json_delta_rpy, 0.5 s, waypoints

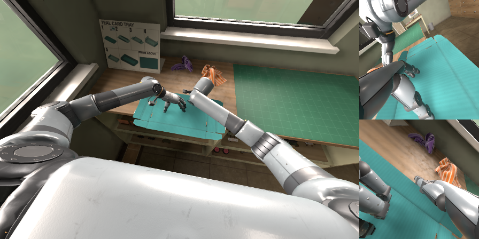R 601 -12 809, -19 0 -98, 98 0 -19, 0, tips 67 95 80, 27 80 105, 6 85 111, -16 79 105. L 519 115 817, -6 -7 -100, -26 96 -5, 96, tips 17 13 122, 29 -106 123, 6 -107 125, -18 -107 121. Base. Head 10 60. Camera 112 12 1423, 49 9 -87, 17 -98 0

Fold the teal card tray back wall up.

{"right": {"position": {"x": -1.8, "y": 1.9, "z": 14.0}, "rotation": {"roll": 0.0, "pitch": -0.7, "yaw": 0.2}, "index": {"index_x": 0.0, "index_y": -3.0, "index_z": -1.0}, "middle": {"middle_x": 0.0, "middle_y": -0.1, "middle_z": -0.6}, "ring": {"ring_x": -0.2, "ring_y": -3.1, "ring_z": -2.1}}, "left": {"position": {"x": -2.8, "y": 1.2, "z": -17.0}, "rotation": {"roll": 1.6, "pitch": 1.7, "yaw": -0.1}, "thumb": {"thumb_x": -1.0, "thumb_y": -3.5, "thumb_z": 1.0}, "index": {"index_x": 0.0, "index_y": 0.1, "index_z": 0.0}, "middle": {"middle_x": 0.0, "middle_y": -7.1, "middle_z": -1.0}, "ring": {"ring_x": 0.0, "ring_y": -0.1, "ring_z": 0.0}}, "head": {"pan": -0.1, "tilt": -0.1}}
